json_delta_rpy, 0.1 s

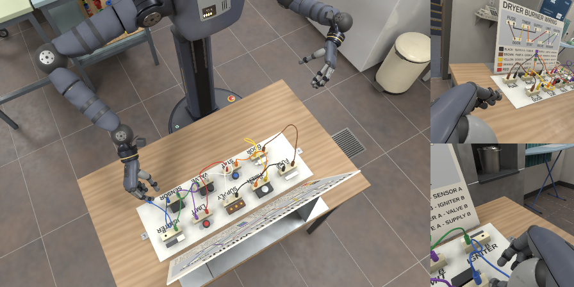R 502 -479 79, 53 38 -76, 60 -80 3, 9, tips 15 29 125, 15 64 126, 7 44 74, -10 40 66, -22 39 60. L 399 237 140, -16 -79 -59, -96 25 -9, 96, tips 15 12 123, 21 -106 124, 4 -106 125, -13 -107 122, -28 -104 102. Camera 941 -442 1131, -42 20 -89, 51 86 -4

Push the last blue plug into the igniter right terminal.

{"right": {"grip": 0.09}}
